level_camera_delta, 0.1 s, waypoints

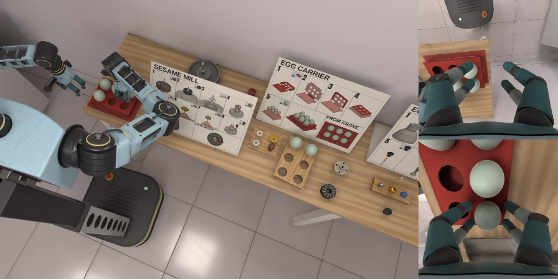R -350 1181 627, 0 100 0, 36 0 93, 53, tips 19 -35 131, 19 34 131, -19 34 131, -19 -35 131. L -550 1089 603, 0 100 0, -89 0 46, 49, tips 19 32 131, 19 -33 131, -19 -33 131, -19 33 131. Base. Camera 1235, 0 95 33, 100 0 0

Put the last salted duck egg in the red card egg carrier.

R500480500500500500499t500500500i500501500m500500500r500500500 L500499500500500500501t500500500i500500499m500500500r500500500 B500500500
